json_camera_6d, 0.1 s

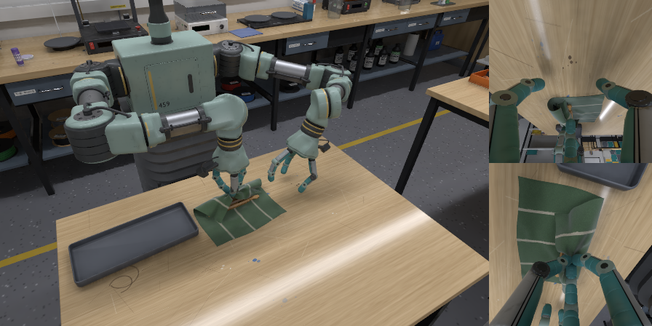R -35 73 840, 0 78 62, -25 -60 76, 3, tips 0 -6 148, 8 6 146, -9 7 148. L 121 44 900, -38 83 40, 79 52 -33, 89, tips 0 53 147, 45 -26 147, -46 -26 147. Base. Camera 628, 0 -79 -61
{"right": {"position": [-0.035, 0.073, 0.840], "rotation": [-0.967, 0.158, -0.198, -0.254, -0.601, 0.758], "gripper": 0.003, "thumb": [0.000, -0.006, 0.148], "index": [0.008, 0.006, 0.146], "middle": [-0.009, 0.007, 0.148]}, "left": {"position": [0.121, 0.044, 0.900], "rotation": [0.481, -0.194, 0.855, 0.791, 0.515, -0.329], "gripper": 0.089, "thumb": [0.000, 0.053, 0.147], "index": [0.045, -0.026, 0.147], "middle": [-0.046, -0.026, 0.147]}, "base": [0.000, 0.000, 0.000]}

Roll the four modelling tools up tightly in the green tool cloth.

{"right": {"position": [-0.033, 0.079, 0.838], "rotation": [-0.967, 0.153, -0.202, -0.253, -0.613, 0.748], "gripper": 0.000, "thumb": [0.000, 0.001, 0.145], "index": [0.003, 0.002, 0.144], "middle": [-0.002, 0.001, 0.144]}, "left": {"position": [0.121, 0.044, 0.900], "rotation": [0.481, -0.194, 0.855, 0.791, 0.515, -0.329], "gripper": 0.090, "thumb": [0.000, 0.053, 0.147], "index": [0.045, -0.026, 0.147], "middle": [-0.046, -0.026, 0.147]}, "base": [0.000, 0.000, 0.000]}
